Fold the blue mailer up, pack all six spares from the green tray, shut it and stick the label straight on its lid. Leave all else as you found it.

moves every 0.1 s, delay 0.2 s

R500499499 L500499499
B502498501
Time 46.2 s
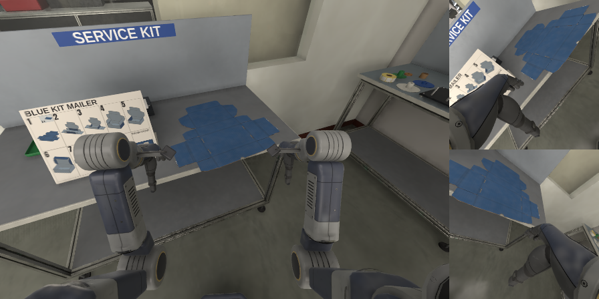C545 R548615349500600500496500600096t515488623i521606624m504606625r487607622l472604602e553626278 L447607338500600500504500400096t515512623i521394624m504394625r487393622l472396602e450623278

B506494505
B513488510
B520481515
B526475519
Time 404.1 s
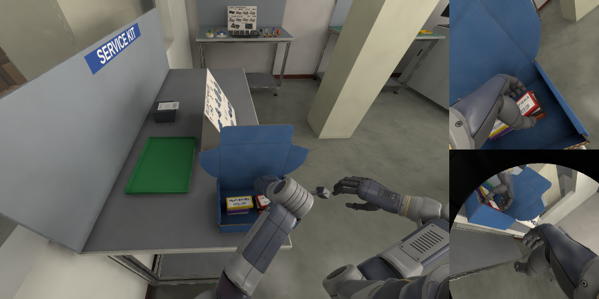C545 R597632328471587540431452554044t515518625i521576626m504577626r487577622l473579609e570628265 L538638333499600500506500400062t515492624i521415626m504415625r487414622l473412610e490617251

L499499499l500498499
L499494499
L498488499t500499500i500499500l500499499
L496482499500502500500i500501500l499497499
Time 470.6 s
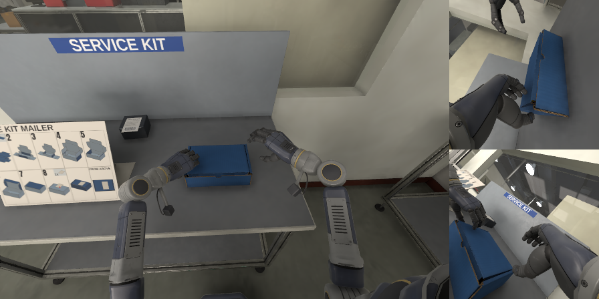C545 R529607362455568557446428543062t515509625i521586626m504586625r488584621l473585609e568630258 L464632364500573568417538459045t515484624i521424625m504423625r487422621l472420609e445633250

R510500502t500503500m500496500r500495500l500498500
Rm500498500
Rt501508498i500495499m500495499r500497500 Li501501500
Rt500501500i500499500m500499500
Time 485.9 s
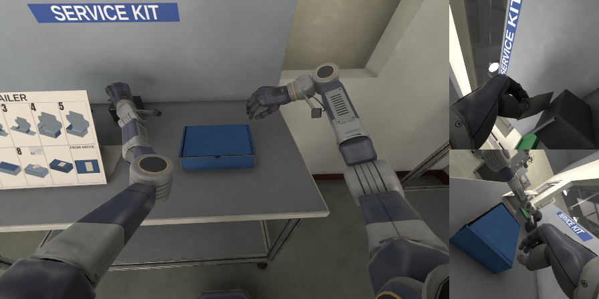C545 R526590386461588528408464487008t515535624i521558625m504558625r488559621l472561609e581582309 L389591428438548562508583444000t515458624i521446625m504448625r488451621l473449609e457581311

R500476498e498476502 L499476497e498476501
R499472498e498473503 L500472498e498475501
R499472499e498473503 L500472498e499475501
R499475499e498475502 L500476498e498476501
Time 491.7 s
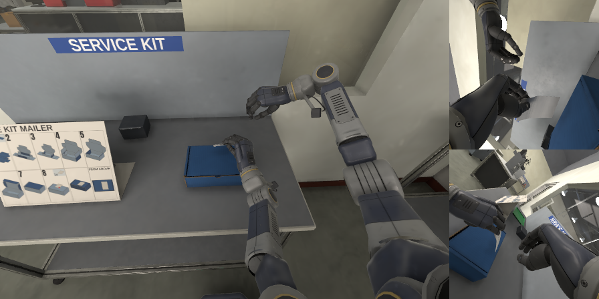C545 R526589386461588528408464487008t515535624i521558625m504558625r488559621l472561609e581582309 L504610371438533571473576441000t515459624i521446625m504448625r488451621l473449609e516580248

hold
L498501499500501501500
L498504499500503502500
L498506500500505502500
L498507501500505502500
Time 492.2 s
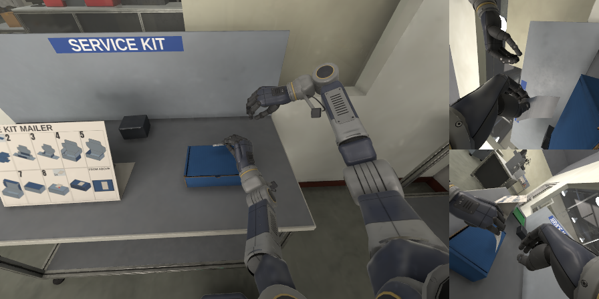C545 R526589386461588528408464487008t515535624i521558625m504558625r488559621l472561609e581582309 L504611372438532572471576442000t515459624i521446625m504448625r488451621l473449609e516581248

L498508500500503501500
L498510499500502500500
L499510497500501500500
L499509495
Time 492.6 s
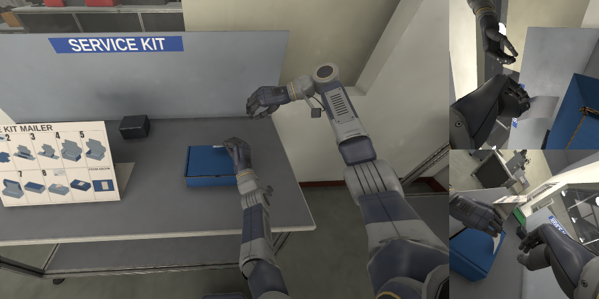C545 R526589386461588528408464487008t515535624i521558625m504558625r488559621l472561609e581582309 L504614372442531575466575443000t515459624i521446625m504448625r488451621l473449609e514586247

L499509494
L499509493
L499509493e499501501
L500508494
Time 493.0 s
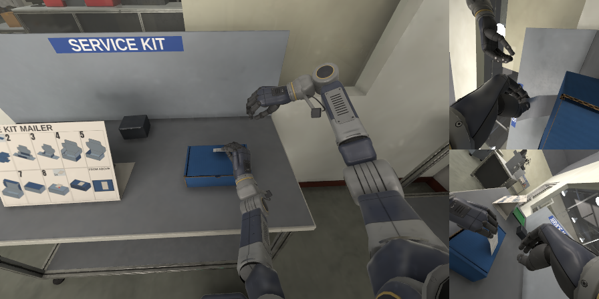C545 R526589386461588528408464487008t515535624i521558625m504558625r488559621l472561609e581582309 L503619371442531576466575443000t515459624i521446625m504448625r488451621l473449609e513588246

L499506496
L499505496
hold
hold
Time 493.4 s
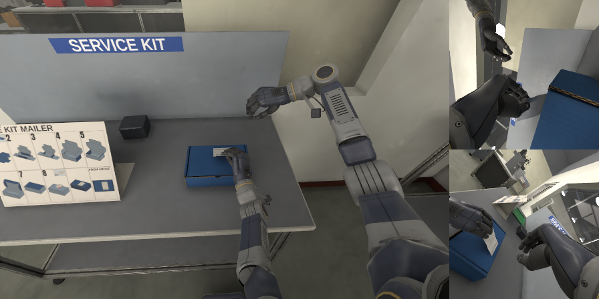C545 R526590386461588528408464487008t515535624i521558625m504558625r488559621l472561609e581582309 L503623369442531576466575443000t515459624i521446625m504448625r488451621l473449609e513590246

hold
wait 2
R492505499499500499500
R485512500498501498500
R480518502497502497500
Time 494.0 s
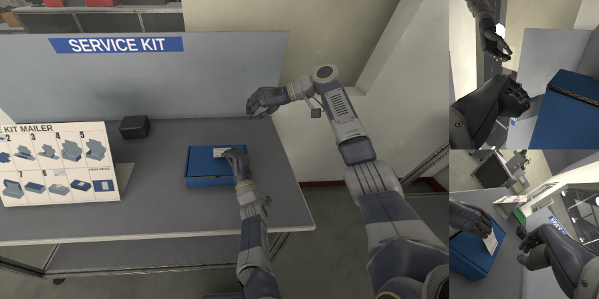C545 R526590386461588528408464487008t515535624i521558625m504558625r488559621l472561609e581582309 L504623368442531576466575443000t515459624i521446625m504448625r488451621l473449609e513590246

R477522502496502497500
R474527502495502497500
R472529502495503496500
R472529502496503496500
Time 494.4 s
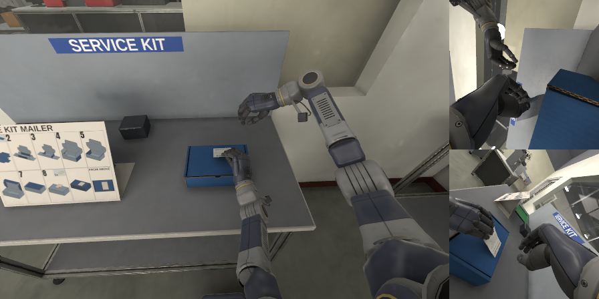C545 R518598387465590525406467490008t515535624i521558625m504558625r488559621l472561609e576584311 L504623368442531576466575443000t515459624i521446625m504448625r488451621l473449609e513590246

R473527501496502496500
R475525501496502497500
R478525501497502497500
R482524499e489502502
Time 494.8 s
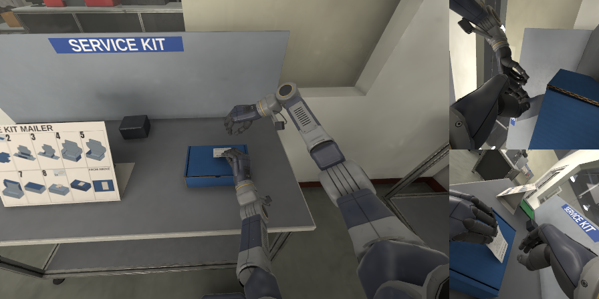C545 R507611388471594519404471496008t515535624i521558625m504558625r488559621l472561609e569587312 L504623368442531576466575443000t515459624i521446625m504448625r488451621l473449609e513590246

R486522498499501499500e492504500
R490519498
R491516498
R493512499
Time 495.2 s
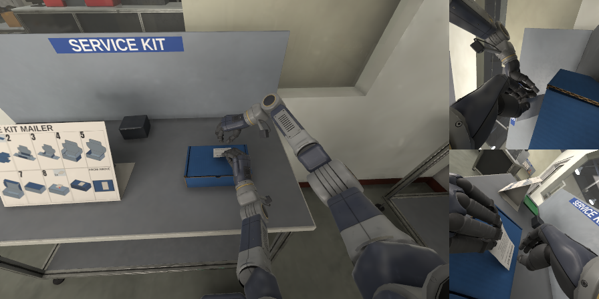C545 R499622389475595516403474499008t515535624i521558625m504558625r488559621l472561609e563588313 L504623368442531576466575443000t515459624i521446625m504448625r488451621l473449609e513590246

R495509499
R497504498
hold
hold
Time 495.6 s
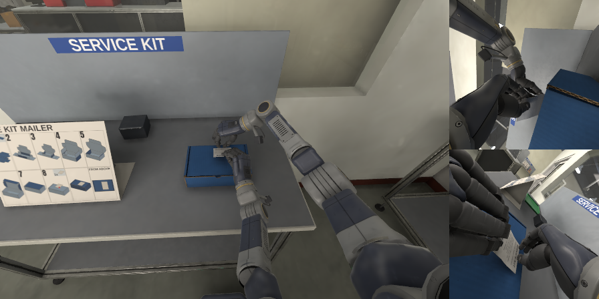C545 R496628389474595516403474499008t515535624i521558625m504558625r488559621l472561609e561590313 L504623368442531576466575443000t515459624i521446625m504448625r488451621l473449609e513590246

hold
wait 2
Lt501495498i499504498m500502499
hold
hold
